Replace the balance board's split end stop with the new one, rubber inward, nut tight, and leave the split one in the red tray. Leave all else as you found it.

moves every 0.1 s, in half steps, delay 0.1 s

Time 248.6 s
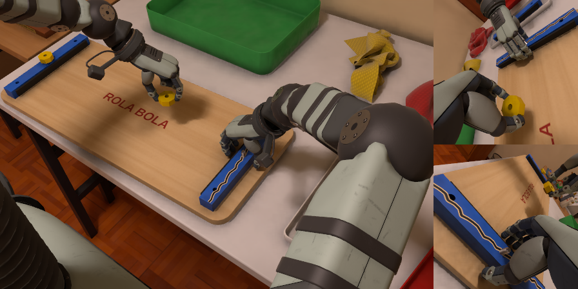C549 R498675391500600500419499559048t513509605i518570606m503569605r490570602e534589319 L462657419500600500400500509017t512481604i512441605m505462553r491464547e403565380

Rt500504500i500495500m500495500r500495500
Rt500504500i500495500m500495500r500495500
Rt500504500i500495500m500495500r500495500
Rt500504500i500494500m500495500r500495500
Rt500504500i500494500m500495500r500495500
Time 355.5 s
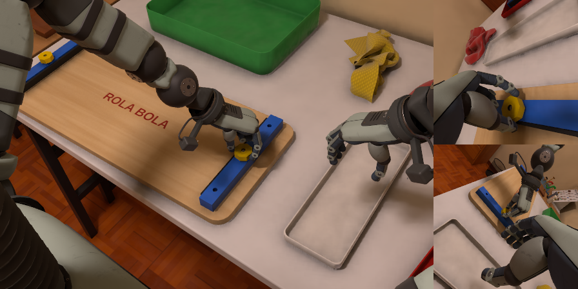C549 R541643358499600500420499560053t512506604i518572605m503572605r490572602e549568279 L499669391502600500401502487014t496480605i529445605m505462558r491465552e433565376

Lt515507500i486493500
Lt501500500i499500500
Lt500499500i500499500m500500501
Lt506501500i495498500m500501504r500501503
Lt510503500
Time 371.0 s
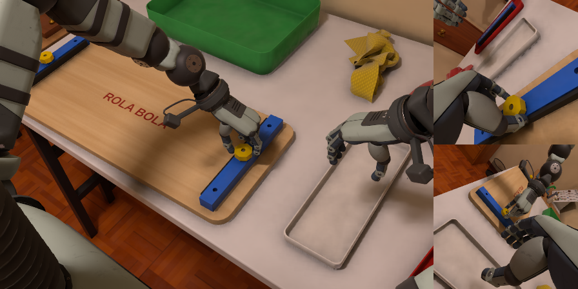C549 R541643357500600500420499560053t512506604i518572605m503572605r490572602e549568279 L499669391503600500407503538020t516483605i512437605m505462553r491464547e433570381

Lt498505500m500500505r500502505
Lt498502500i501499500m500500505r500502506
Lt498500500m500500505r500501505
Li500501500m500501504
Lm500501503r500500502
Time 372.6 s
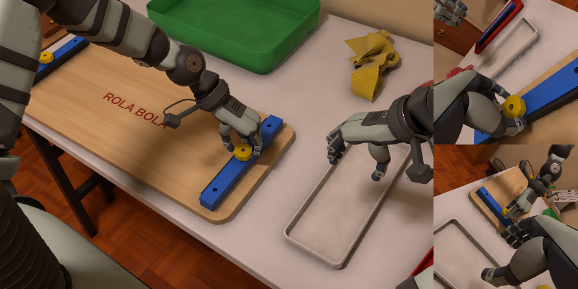C549 R541643357500600500420499560053t512506604i518572605m503572605r490572602e549568279 L499669391503600500407503538021t512484605i512437605m505463562r492466555e433570381

Lt500498499i500503499
Lt501493498i501508498m500500499r500500499
Lt501487497i502513497m500500497r500500497
Lt501485497i502514497
Li502514497m500500497
Lm500500497r500500498
Li502514497r500500498
Lm500500497r500500498
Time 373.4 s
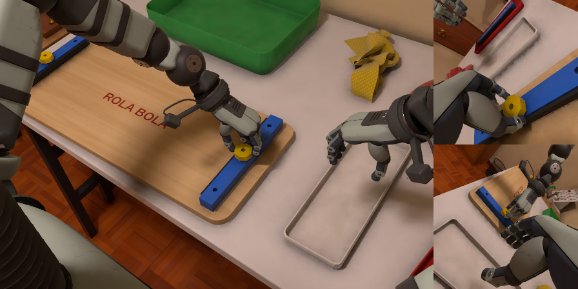C549 R541643357500600500420499560053t512506604i518572605m503572605r490572602e549568279 L499669391503600500407503538018t513482604i513439605m506463558r492466552e433570381

hold
Lm500500498r500499498
Lm500500498
hold
Lm500500498r500499498
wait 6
Lt501490498i501510498m500500501r500500501
Lt500503500i500497500m500500502
Lt500505500i500495500r500501502
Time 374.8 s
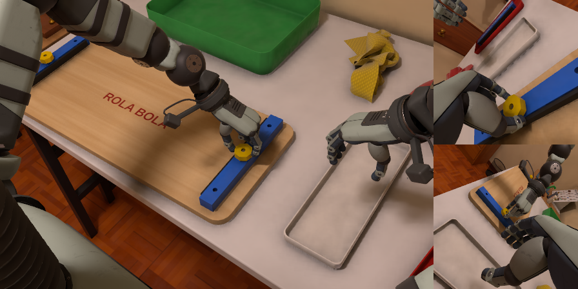C549 R541643357500600500420499560053t512506604i518572605m503572605r490572602e549568279 L499669391503600500407503538018t513482604i513439605m506463554r492465548e433570381

Lm500500502r500501502
Lt501503500i499498500m500500502r500501502
Lt502501500m500500502r500500502
Lt502499500i499501500m500500502
Lt501494500i500505500
Lt500487498i501513498r500500501
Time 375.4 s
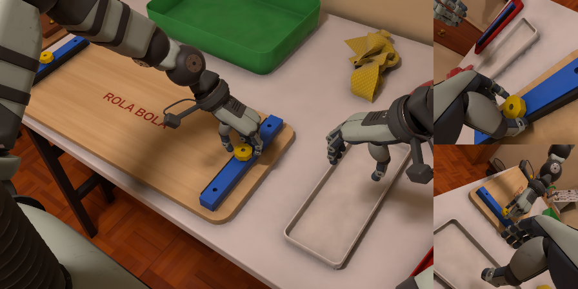C549 R541643357500600500420499560053t512506604i518572605m503572605r490572602e549568279 L499669391503600500407503538024t515486604i512435605m506463557r492465551e433570381

Lt500482497i502518497m500500501
Lt496484496i503517496
Lt496484496r500500501
Lt495484496i504516496
Lt495483496i505517495
Lt494482496i505518495
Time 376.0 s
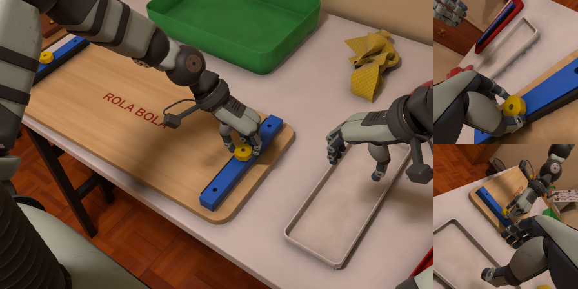C549 R541643357500600500420499560053t512506604i518572605m503572605r490572602e549568279 L499669391503600500407503537017t514481604i513439605m506463558r492465552e433570381

Lt493481496i505518495m500500501
Lt493480496i505519495
Lt493479497
Lt495479497i500518496
Lt487496499i504501500
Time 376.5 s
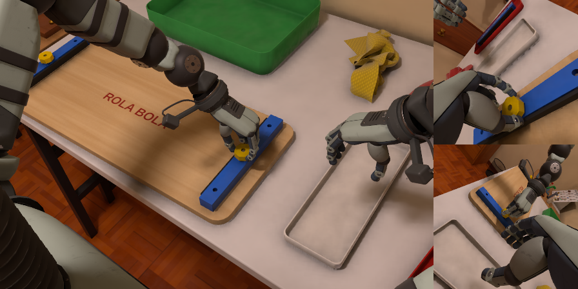C549 R541643357500600500420499560053t512506604i518572605m503572605r490572602e549568279 L498669390503600500407502537013t510480606i524444605m506463559r492465552e433570381

Lt486498498i505499500
Lt486499498i505497500
Lt495502499i500495500
Lt506506500i492493500
Lt515507500i485492500
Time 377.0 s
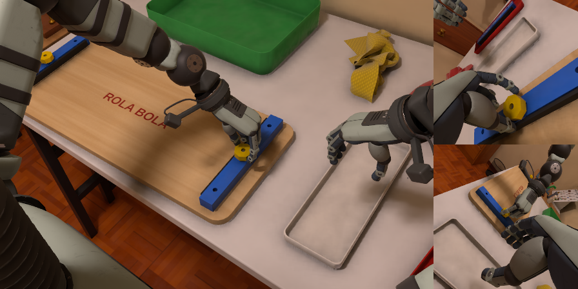C549 R541643358499600500420499560053t512506604i518572605m503572605r490572602e549568279 L499669391503600500407502538015t496480605i529441605m506463559r492465552e433570381

Lt518506500i484495500
Lt512500499i489500500
Lt506491498i496509499
Lt502483497i501517497
Lt501482496i502518496
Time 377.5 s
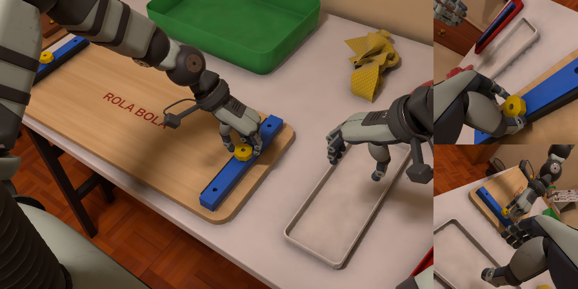C549 R541643357500600500420499560053t512506604i518572605m503572605r490572602e549568279 L499669391503600500407503538019t514482604i512439605m506463559r492465552e433570381

Lt497484496
Lt496485496i503516496
Lt495484496i504517495
Lt495483496i505517495
Lt495482496i506518495
Lt494480496i506518495
L498498496t493479497i504519495
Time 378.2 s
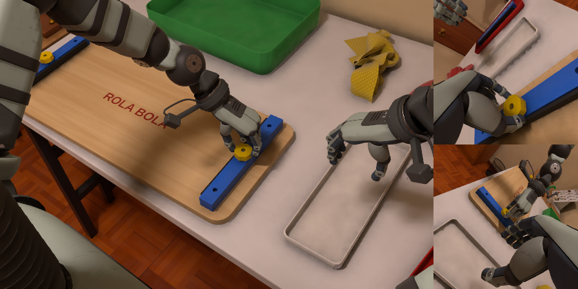C549 R541643357499600500420499560053t512506604i518572605m503572605r490572602e549568279 L499669391503600500407503537017t513481605i516439605m506463559r492465552e433570381

Li501520495
Lt496479496
Lt487497498i505500500
Lt486499498i506497500
Lt488500498i504496500
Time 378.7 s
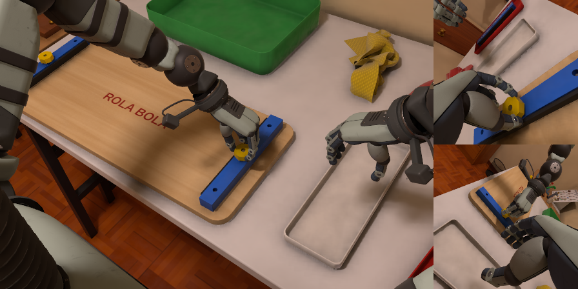C549 R541643357500600500420499560053t512506604i518572605m503572605r490572602e549568279 L498669390502600500407502537013t507480606i525445605m506463559r492465552e433570381

L500498500t501504499i497493500
Lt512507500i489492500
Lt517507500i483493500
Lt514503500i486498500
Lt509495499i493506499
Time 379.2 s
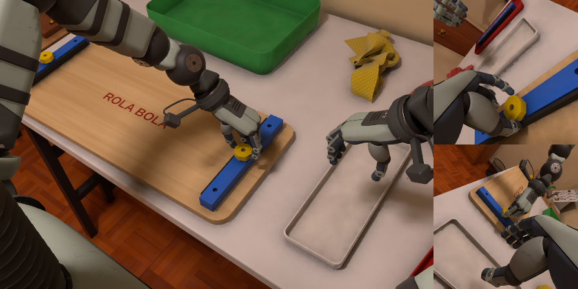C549 R541643357500600500420499560053t512506604i518572605m503572605r490572602e549568279 L499669391503600500407503538022t506484605i519436605m506463559r492465552e433570381

Lt503486498i499515498
Lt501481496i502518496
Lt497484496i503516496
Lt496485496i503516496
Lt496484496i504516496
Lt495483496i504517496
Lt494482496i505517495
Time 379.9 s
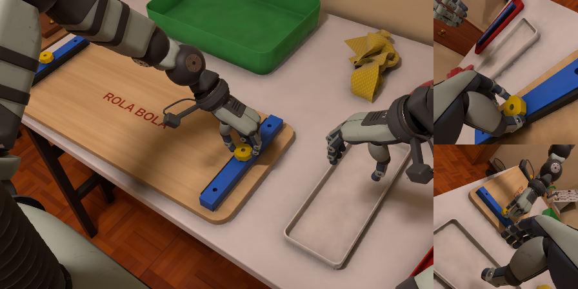C549 R541643357500600500420499560053t512506604i518572605m503572605r490572602e549568279 L499669391503600500407503537017t513481604i514440605m506463559r492465552e433570381

Lt494481496i505518495
Lt493480496i504519495
Lt493479496i503519495
Lt493479496i501520495
Lt487496499i505501500
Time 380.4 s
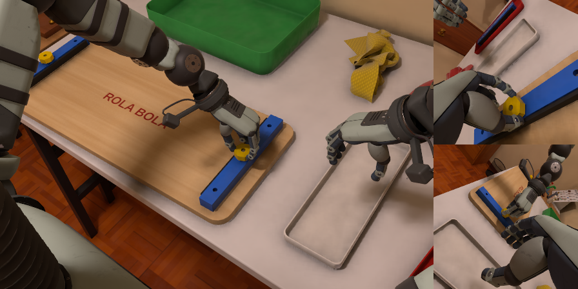C549 R541643357500600500420499560053t512506604i518572605m503572605r490572602e549568279 L498668390502600500407502537013t509479606i524445605m506463559r492465552e433570381

Lt486499498i506497500
Lt486500498i504496500
Lt496502499i499494500
Lt508507500i491492500
Lt516507500i484492500
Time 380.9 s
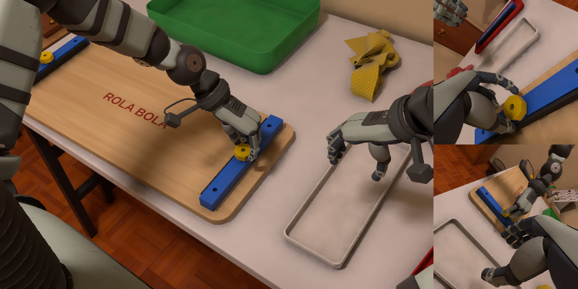C549 R541643358499600500420499560053t512506604i518572605m503572605r490572602e549568279 L499669391503600500407502538016t496480605i529441605m506463559r492465552e433570381

Lt517505500i484495500
Lt511498499i490502500
L500498500t505489498i497512499
Lt502482497i502518497
Lt497484496i503517496
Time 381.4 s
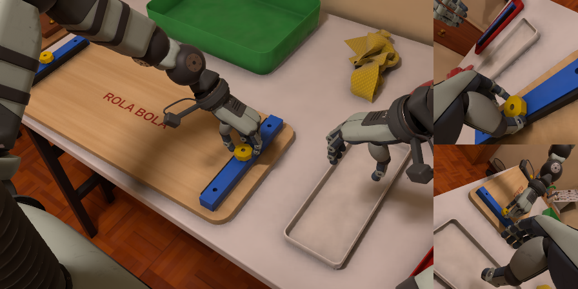C549 R541643357500600500420499560053t512506604i518572605m503572605r490572602e549568279 L499669391503600500407502538018t514482604i512439605m506463559r492465552e433570381

hold
Lt496484496i503516496
Lt496484496i504516495
Lt495483496i505517495
Lt494481496i505517495
Li504518496
Lt493479497i503519495
Lt493478497
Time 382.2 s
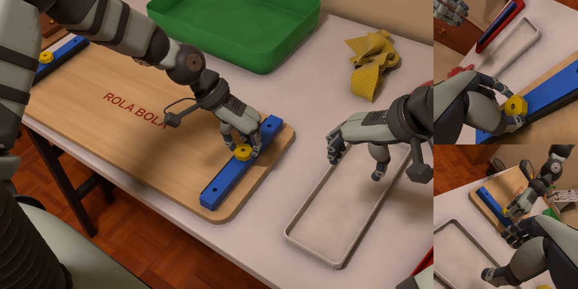C549 R541643358500600500420499560053t512506604i518572605m503572605r490572602e549568279 L499668391503600500407503537017t513481605i519440605m506463559r492465552e433570381

Lt487495499i505502500
Lt487498498i505498500
Lt486499498i506496500
Lt493500498i502495500
L498498498t505505500i495493500
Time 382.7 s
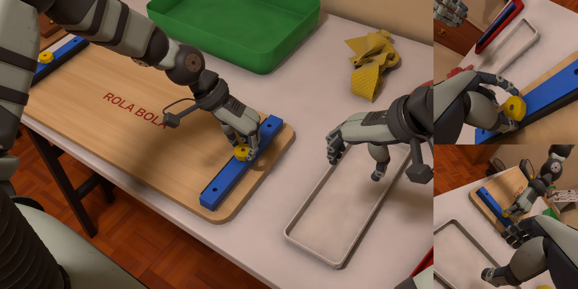C549 R541643358499600500420499560053t512506604i518572605m503572605r490572602e549568279 L499669391503600500407502537013t497479605i529444605m506463559r492465552e433570381

Lt514507500i486493500
Lt518507500i483494500
Lt513502499i487499500
Lt507493498i494507499
Lt502484497i500516497
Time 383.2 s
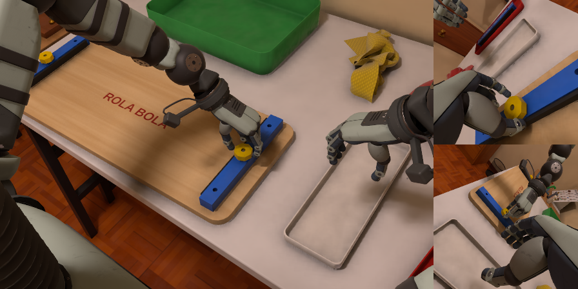C549 R541643357500600500420499560053t512506604i518572605m503572605r490572602e549568279 L499668391503600500407503538024t512485605i513435605m506463559r492465552e433570381

Lt501482496i502518496
Lt497485497i503516497
Lt496485497i503516496
Lt496484497i504516496
Lt496483496i505517495
Lt495482496i506517495
Lt494481496i505518495
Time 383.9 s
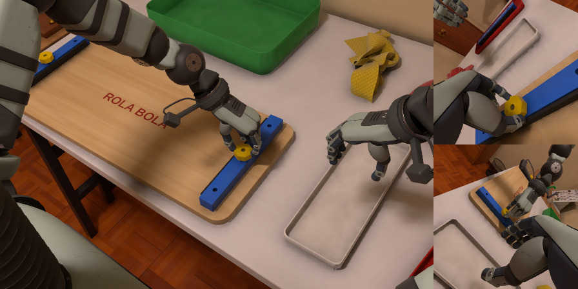C549 R541643357500600500420499560053t512506604i518572605m503572605r490572602e549568279 L499668391503600500407503537016t513481605i514440605m506463559r492465552e433570381

Lt493480497i503519495
Lt493479497i501519495
Li499517495
Lt487497498i505500500
Lt486499498i506497500
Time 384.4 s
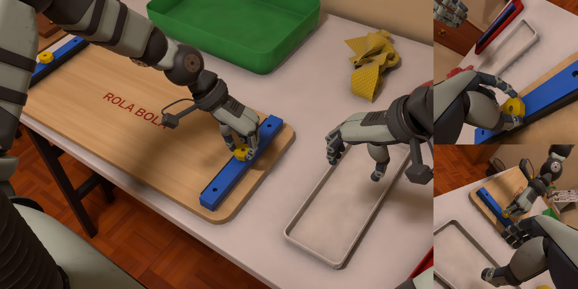C549 R541643357500600500420499560053t512506604i518572605m503572605r490572602e549568279 L498668390503600500407502537012t509479606i525446605m506463559r492465552e433570381

Lt487500498i504495500
Lt498502499i498493500
Lt510507499i490492500
Lt517507500i484493500
Lt515504499i485497500
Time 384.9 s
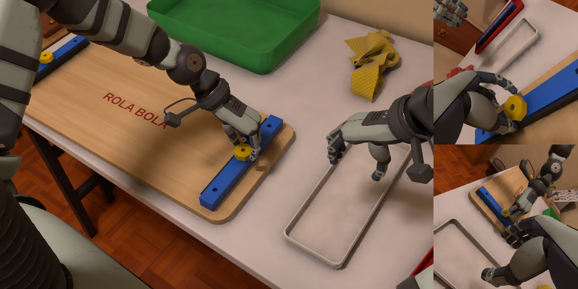C549 R541643358499600500420499560053t512506604i518572605m503572605r490572602e549568279 L499669391503600500407502538018t500481605i526439605m506463559r492465552e433570381

Lt509497499i491504500
Lt504488498i498513499
Lt502482497i502518497
Lt497484497i503516496
Li503516496
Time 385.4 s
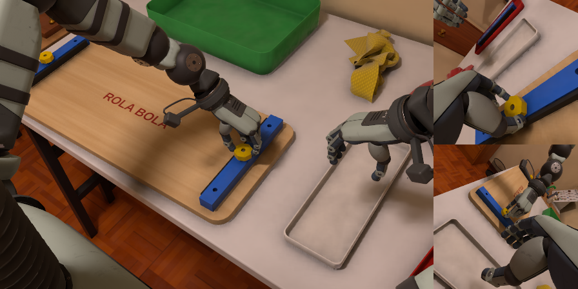C549 R541643357500600500420499560053t512506604i518572605m503572605r490572602e549568279 L499668391503600500407503538017t514481604i512440605m506463559r492465552e433570381

Lt496484496
Lt496483496i504516495
Lt495482496i505517495
Lt494481496i505517495
Lt493480497i504518495
Lt493479497i503519495
Li501520495
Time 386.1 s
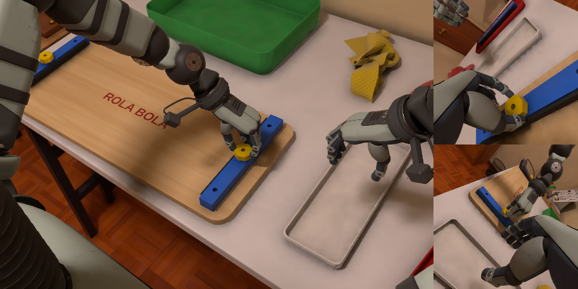C549 R541643357500600500420499560053t512506604i518572605m503572605r490572602e549568279 L499668391503600500407502537016t512481606i521441605m506463559r492465552e433570381

Lt497483498i499513497
Lt493490498i500506499
Lt487498498i505498500
Lt486499497i506496500
Lt492501498i501493500
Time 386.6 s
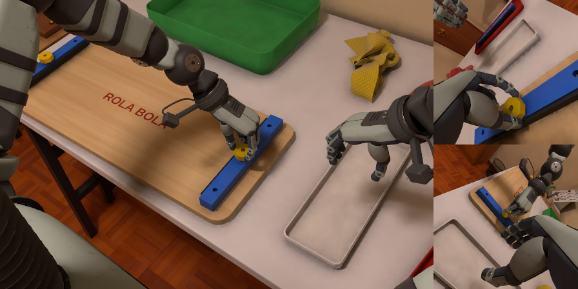C549 R541643357500600500420499560053t512506604i518572605m503572605r490572602e549568279 L498668391502600500407502537014t503481606i528445605m506463559r492465552e433570381

Lt505505499i493491500
Lt513508500i486492500
Lt514506500i485495500
Lt499499500i500501500
Lt503501500i496500500m500500503r500501502
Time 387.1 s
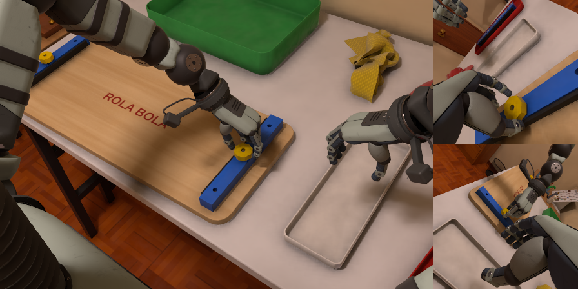C549 R541643357500600500420499560053t512506604i518572605m503572605r490572602e549568279 L499668391503600500407503538024t510486605i516435605m506463559r492465552e433570381

Lt503501500i496500500r500501503
Lt506501499i494500500
Lt503504499i497498500
hold
hold
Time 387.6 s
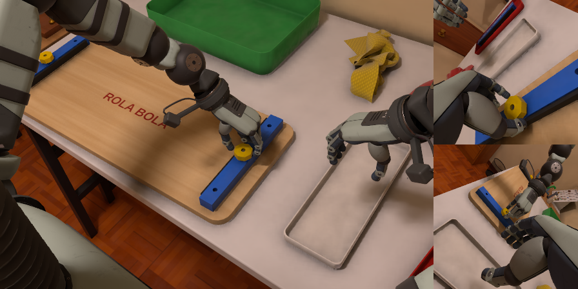C549 R541643357500600500420499560053t512506604i518572605m503572605r490572602e549568279 L499668391503600500407503538025t512487604i513435605m506463562r492466555e433570381

hold
Li500499500
L498500498
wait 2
L500500500
L500502500
L498502498
hold
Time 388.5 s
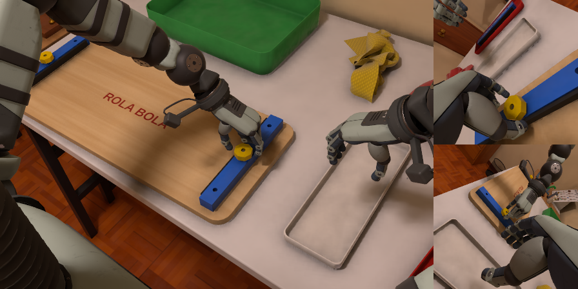C549 R541643357500600500420499560053t512506604i518572605m503572605r490572602e549568279 L499669391503600500407503538028t512489604i512433605m506463562r492466555e433570381

hold
hold
L498500498
hold
L500502500
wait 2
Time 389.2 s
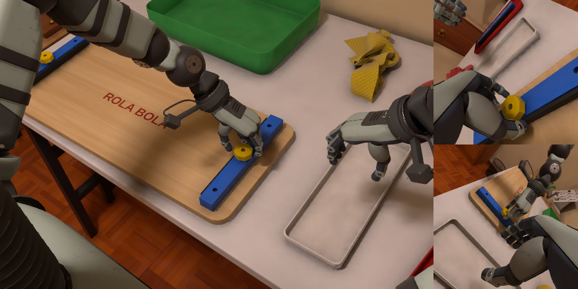C549 R541643357500600500420499560053t512506604i518572605m503572605r490572602e549568279 L499669391503600500407503538028t512489604i512433605m506463562r492466555e433571381

hold
L498498498
L498496498
L498494498
L498494498
L498494498
hold
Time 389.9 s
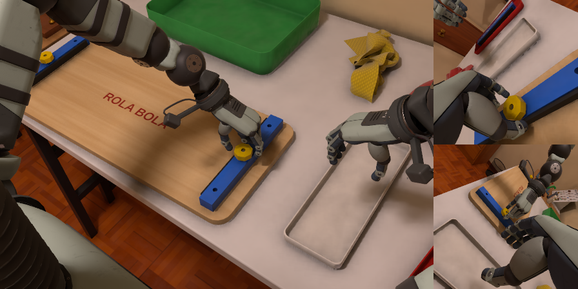C549 R541643357500600500420499560053t512506604i518572605m503572605r490572602e549568279 L499669391503600500407503538028t512489604i512433605m506463562r492466555e433570381

L498496500
hold
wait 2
Lt500496500i500504500
Lt500495500i500505500
Li500505500
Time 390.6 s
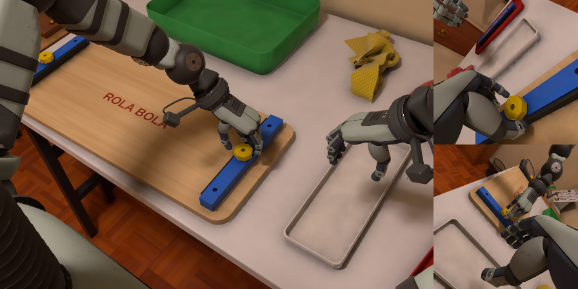C549 R541643357500600500420499560053t512506604i518572605m503572605r490572602e549568279 L499668391503600500407503538028t512489604i512433605m506463562r492466555e433570381

Lt500496500i500505500
Lt500496500i500505500
Li500501500
Lt500497501
Lt501499500i501505499
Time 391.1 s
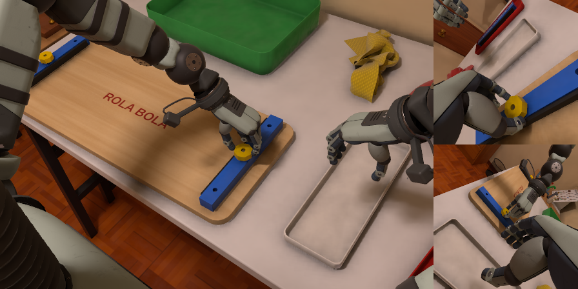C549 R541643357500600500420499560053t512506604i518572605m503572605r490572602e549568279 L499668391503600500407503538019t512482605i512438606m506463562r492466555e433570381

Lt501493499i501511498m500500499r500500499
Lt501488497i502516496m500500497r500500497
Lt501487497i502516496
Lt501486497i502516496m500500497
Lm500500497r500500498
Lt501487497r500500498
Lm500500497r500500498
hold
Lm500500498r500499498
Lm500500498
hold
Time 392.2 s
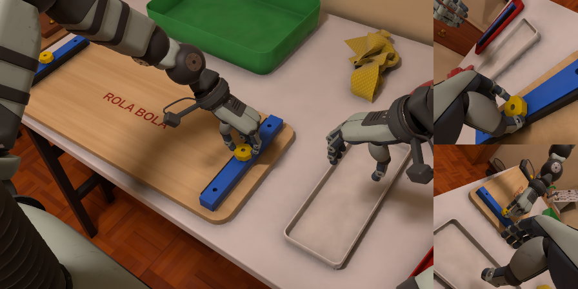C549 R541643357499600500420499560053t512506604i518572605m503572605r490572602e549568279 L499668391503600500407502538017t513481604i512440605m506463555r492466549e433570381

Lm500499498r500499498
hold
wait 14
L498498498500506500500
L498498498500518500500
L498500498502526500500
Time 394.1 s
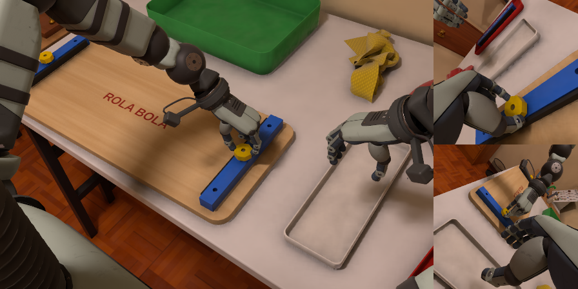C549 R541643357499600500420499560053t512506604i518572605m503572605r490572602e549568279 L499668391503600500408502539017t513481604i512440605m506462553r492465547e433570381

L498500498502528500500
L498498498500528500500
L498498498500530500500t497487497r500499500
L498500496500530500500
L498500496500530502500t493487497
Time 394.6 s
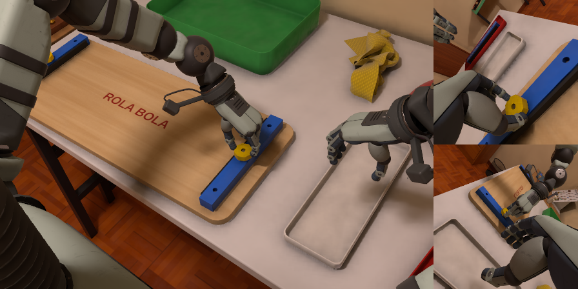C549 R541643358499600500420499560053t512506604i518572605m503572605r490572602e549568279 L499668391503600500421502561017t518481604i512440605m506462553r492465547e436573382

L498500496500530500500
L498500496500526500500t489487497i503517496
L498498498500518500500
L498498498500496500500
Lt487487496
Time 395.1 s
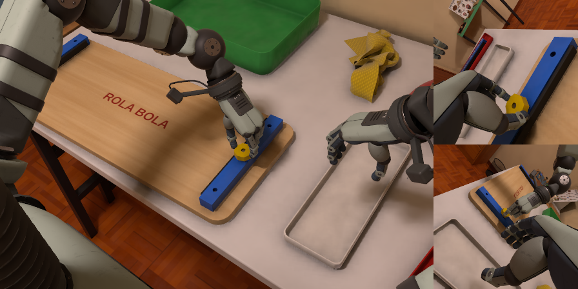C549 R541643357500600500420499560053t512506604i518572605m503572605r490572602e549568279 L499668392503600500436501577017t520481604i512440605m506462553r492464547e439576383

hold
hold
hold
L498498498500500500500t494491498i503512497
Lt498497500i501504500
Lt500501500i500499500
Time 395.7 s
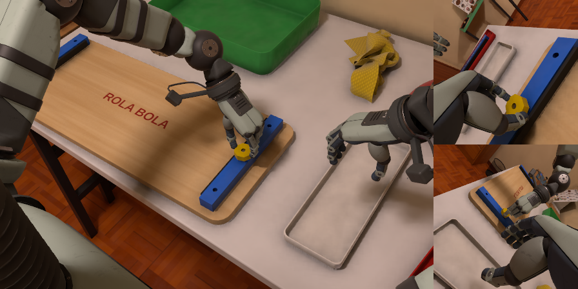C549 R541643357499600500420499560053t512506604i518572605m503572605r490572602e549568279 L499668392503600500432502573018t519481604i512440605m506462553r492464547e438576383

hold
Lt499501500i500499500
Lt499501500i500499500
Lt499503500i500497500
Lt499505500i500496500
Lt499504500
Lt497502500i501499500m500501504r500501503
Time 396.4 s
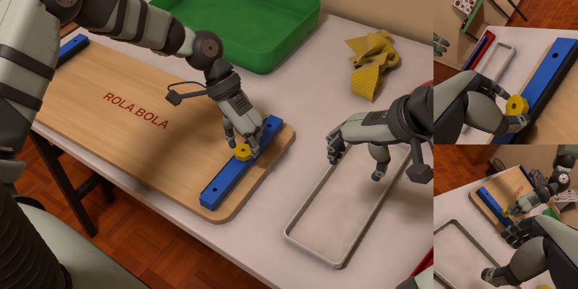C549 R541643357500600500420499560053t512506604i518572605m503572605r490572602e549568279 L499668391502600500433502574024t520485605i512435606m506462553r492464547e438576383

Lt495500500m500502506r500501504
Lt495499500m500502506r500501504
Lm500500505r500501505
Lt498500500m500499504
Lr500501503
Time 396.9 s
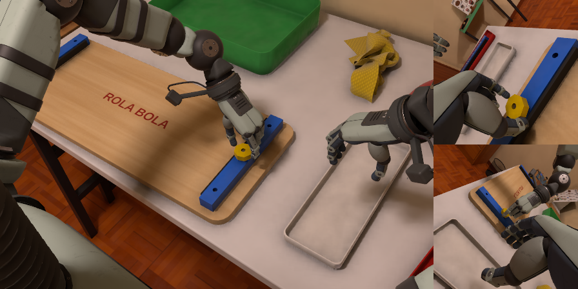C549 R541643357500600500420499560053t512506604i518572605m503572605r490572602e549568279 L499668391502600500433502574025t514487605i512434606m506464559r492465552e438576383

Lt499500500r500501502
hold
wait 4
L498500498500498500500
hold
L496498498500498500500
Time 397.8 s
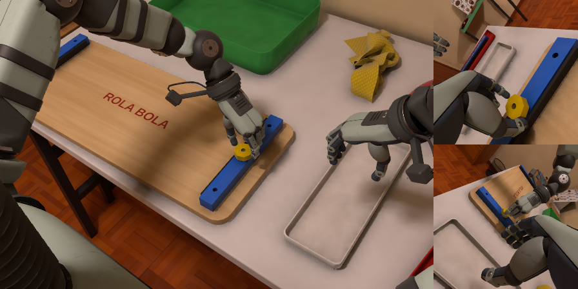C549 R541643357500600500420499560053t512506604i518572605m503572605r490572602e549568279 L499668391502600500432502573025t513487605i512434606m506463562r492467555e438576383

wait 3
L498500498
hold
hold
L498498498
hold
L498498498
hold
Lt499498500i500503500
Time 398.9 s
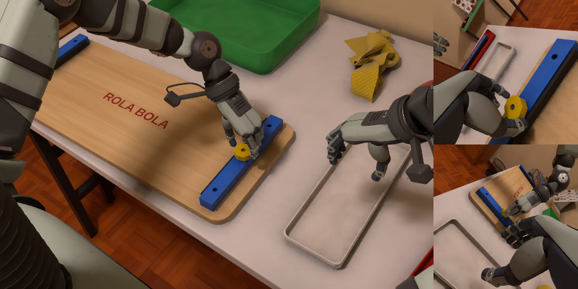C549 R541643357500600500420499560053t512506604i518572605m503572605r490572602e549568279 L499668391502600500432502573025t513487605i512434606m506463562r492467555e438575383

Lt499495500i500506500
hold
Lt500495500i500507500
Lt500499500i500504499
Lt501494499i501509498m500500499r500500499
Lt501488497i502514496m500500497r500500498
Lt501485497i502516496r500500497
Lm500500497
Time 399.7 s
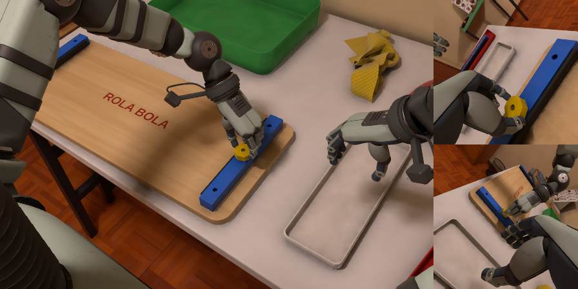C549 R541643357499600500420499560053t512506604i518572605m503572605r490572602e549568279 L499668391502600500432501573019t512482604i513439605m506463560r492467554e438575383

Li502516496m500500497r500500498
Lt502486497r500500498
Lm500500497r500500498
hold
Lm500500498r500500498
Lm500500498r500500498
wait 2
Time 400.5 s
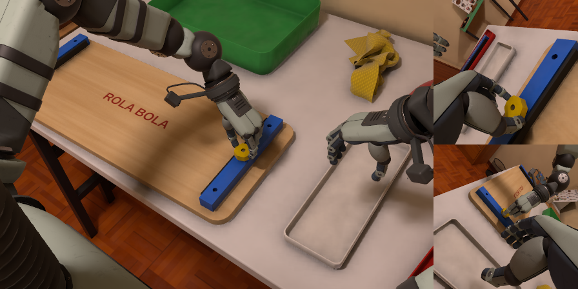C549 R541643357499600500420499560053t512506604i518572605m503572605r490572602e549568279 L499668391502600500432501573018t512482604i513440605m506463554r492467549e438575383

Lm500499499r500499499
hold
hold
hold
Lr500499499
L498498498
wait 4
L498498498500508500500
L498498498500518500500
L498498498502522500500
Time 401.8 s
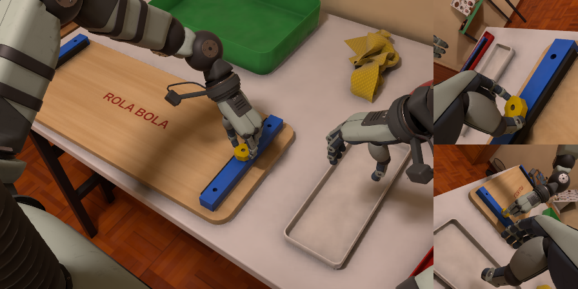C549 R541643357500600500420499560053t512506604i518572605m503572605r490572602e549568279 L499668391502600500435501576019t512482604i513440605m506462553r492465547e438575383

L498498498502520500500
L498498498500520500500
L498498498500522500500t498486496r500499500
L498498498500522500500
L498498498500520500500
